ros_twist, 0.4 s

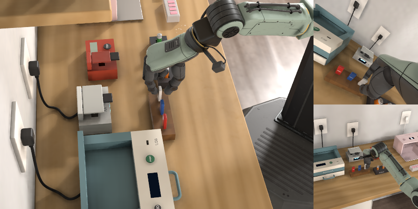R 532 -302 64, 4 -4 -100, 60 -80 5, 5, tips 19 38 149, 21 71 151, 8 52 89, -13 49 79. Camera 1218 156 1022, -52 -35 -78, -60 80 4

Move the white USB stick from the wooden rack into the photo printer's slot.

twist: {linear: {x: -0.002, y: 0.001, z: -0.014}, angular: {x: 0.00, y: 0.00, z: 0.00}}
gripper: {position: 0.000}
thumb: {thumb_x: 0.000, thumb_y: 0.013, thumb_z: 0.000}
index: {index_x: 0.003, index_y: -0.017, index_z: 0.001}
middle: {middle_x: 0.000, middle_y: 0.000, middle_z: 0.000}
ring: {ring_x: 0.000, ring_y: 0.000, ring_z: 0.000}
